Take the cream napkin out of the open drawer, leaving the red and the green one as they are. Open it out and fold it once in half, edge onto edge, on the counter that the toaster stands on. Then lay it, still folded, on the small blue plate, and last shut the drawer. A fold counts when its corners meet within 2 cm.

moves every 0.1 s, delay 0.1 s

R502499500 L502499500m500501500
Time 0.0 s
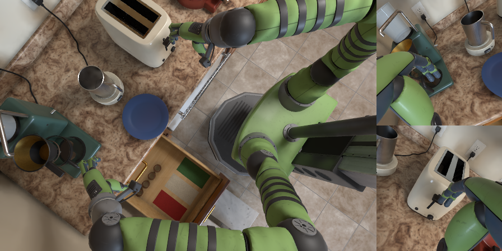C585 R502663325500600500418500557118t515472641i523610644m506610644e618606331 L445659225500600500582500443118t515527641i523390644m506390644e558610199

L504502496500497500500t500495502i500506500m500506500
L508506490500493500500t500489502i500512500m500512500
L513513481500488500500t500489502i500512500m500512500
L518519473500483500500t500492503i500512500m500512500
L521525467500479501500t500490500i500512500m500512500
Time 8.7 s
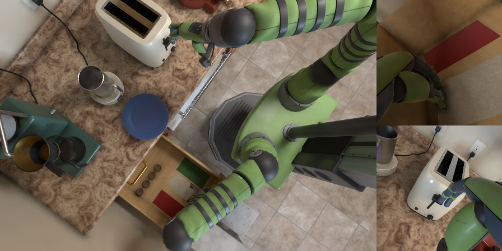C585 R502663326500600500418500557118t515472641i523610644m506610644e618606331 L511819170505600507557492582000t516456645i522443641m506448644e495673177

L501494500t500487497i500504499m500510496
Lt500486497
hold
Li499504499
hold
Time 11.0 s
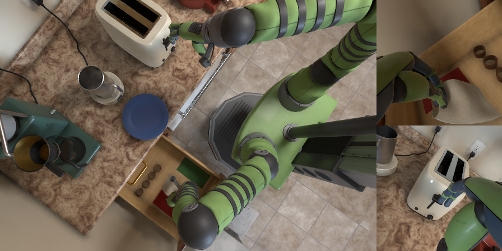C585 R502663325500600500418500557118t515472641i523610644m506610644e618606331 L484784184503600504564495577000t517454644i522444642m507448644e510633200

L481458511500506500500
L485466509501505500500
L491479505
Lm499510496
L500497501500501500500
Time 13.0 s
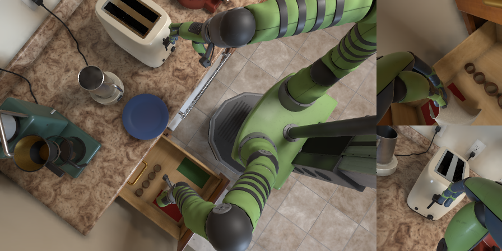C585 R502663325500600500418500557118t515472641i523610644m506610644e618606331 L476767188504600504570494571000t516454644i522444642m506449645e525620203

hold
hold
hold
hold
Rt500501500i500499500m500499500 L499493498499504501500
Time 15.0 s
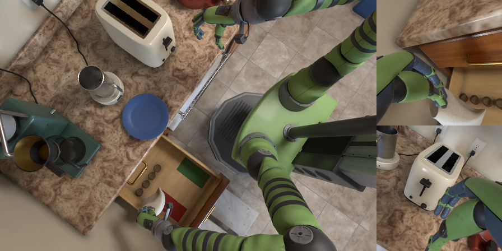C585 R519664337492599491412498547063t515500645i523578644m506579644e642606348 L465721179503600498600497499000t516454644i522444642m506449645e565610196

R524508527481499515500t500502500i500501500m500499500 L489429507501511499500
R521508525481500514500m500501500 L490430508500511499500
R519508524481500514500 L492431511500511499500
R519508524481500514500i500501500 L493432515501511499500
R518508524481500515500 L496432520501511499500
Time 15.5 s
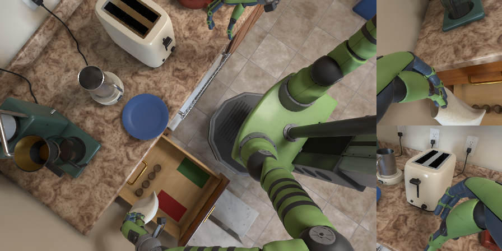C585 R528667347473589464412492546060t515504645i523578644m506578644e662612361 L461692182504600498598496482000t516454644i522444642m506449645e572609196

R518508523481500515500 L500433524501512499500
R518509523481500515500 L504436530500512499500
R518510523481500514500 L507439534500512500500
R517511523481500514500 L510443540500512500500
R517511522481500514500 L512446543500512500500
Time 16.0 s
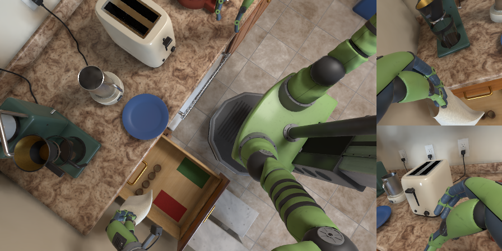C585 R534670356456568442414487549060t515504645i523579644m506578644e676623375 L460664192505600498594495466000t516454644i522444642m506449645e574610196

R516511521481500514500 L512451549500513499500
R515510519482500513500 L512456553500513499500
R513509516485500511500 L511464559501513500500
R510506512489500509500 L510472562501513500500
R506504507 L509481566501513500500
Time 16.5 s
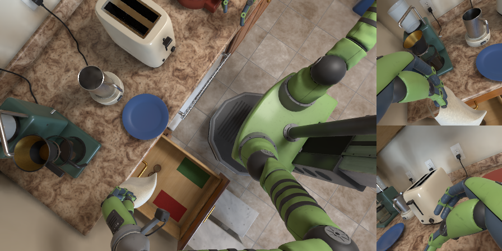C585 R540673364446541427417484553060t515504645i523579644m506578644e686650398 L465644213504600497586495449000t516454644i522444642m506449645e574609196

R503501503497500503500 L507487567500513500500
L507493569500513500500
R500499499 L507496569500512500500
L509498569501512500500
L512498568501511500500
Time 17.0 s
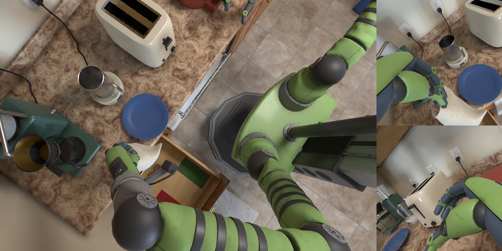C585 R541674366444534425418483554060t515504645i523579644m506578644e688658402 L467638242503600496575495434000t516454644i522444642m506449645e568609198

L518499567501510500500
L522499566500509500500
L527499565500508500500
L530499563501508500500
L534499561501507500500
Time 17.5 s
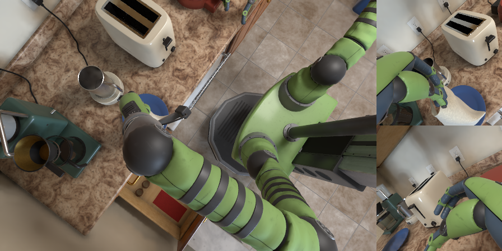C585 R541674366444534425418483554060t515504645i523579644m506578644e688658402 L474638271503600495564494424000t516454644i522444642m506449645e561609201

L538499559501506500500
L540499558500505500500
L541499557500505500500
L541500557501505500500
L541500556501505500500
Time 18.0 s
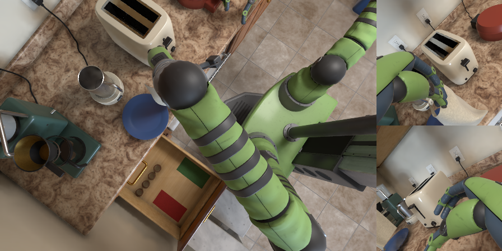C585 R541674366444534425418483554060t515504645i523579644m506578644e688658402 L488638297503600495558494418000t516454644i522444642m506449645e555608206

L540500555501505500500
R501499499 L538499553501505499500
L533499544501504499500
L525499534501503500500
L515499519
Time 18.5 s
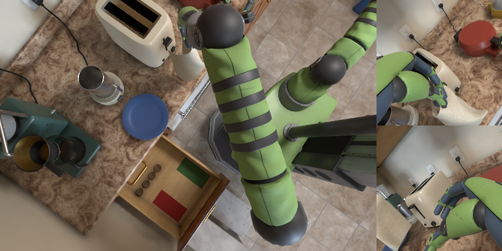C585 R541674366444534425418483554060t515504645i523579644m506578644e688658402 L503638318503600495552495415000t516454644i522444642m506449645e547608215

L507499508
hold
hold
hold
hold
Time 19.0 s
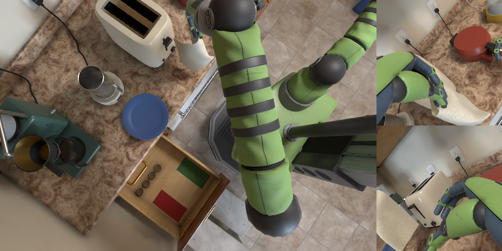C585 R541674366444534425418483554060t515504645i523579644m506578644e688658402 L508638325502600496551495414000t516454644i522444642m506449645e545609218

R501499498 L500500497
hold
R501498497
hold
hold
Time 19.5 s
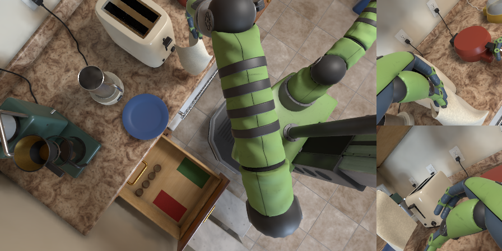C585 R541673366444534425418483554060t515504645i523579644m506578644e689658402 L508638325502600496551495414000t516454644i522444642m506449645e545609217

L501499498
hold
hold
hold
hold
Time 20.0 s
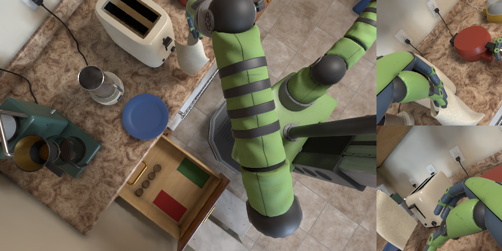C585 R541673366444534425418483554060t515504645i523579644m506578644e689658402 L508638325502600496551495414000t516454644i522444642m506449645e545609217

hold
hold
hold
hold
hold
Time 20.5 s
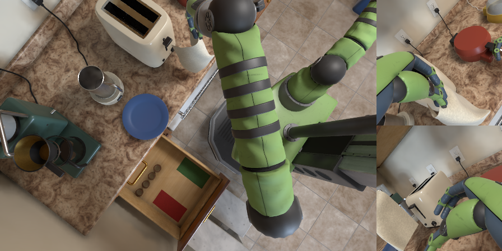C585 R541673366444534425418483554060t515504645i523579644m506578644e689658402 L508638325502600496551495414000t516454644i522444642m506449645e545609217

hold
hold
hold
hold
hold
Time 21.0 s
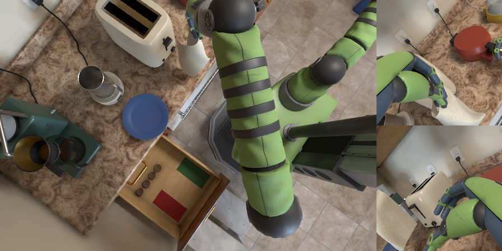C585 R541673366444534425418483554060t515504645i523579644m506578644e689658402 L508638325502600496551495414000t516454644i522444642m506449645e545609217

hold
hold
hold
hold
hold
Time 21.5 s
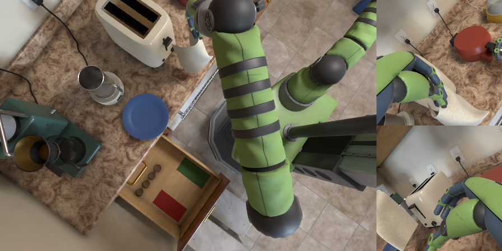C585 R541673366444534425418483554060t515504645i523579644m506578644e689658402 L508638325502600496551495414000t516454644i522444642m506449645e545609217

hold
hold
hold
hold
hold
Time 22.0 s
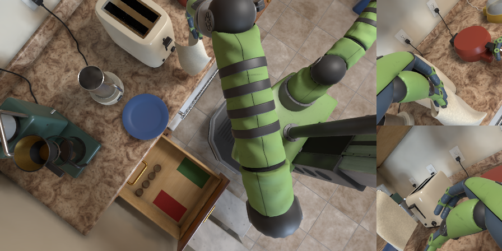C585 R541673366444534425418483554060t515504645i523579644m506578644e689658402 L508638325502600496551495414000t516454644i522444642m506449645e545609217

hold
hold
hold
hold
hold
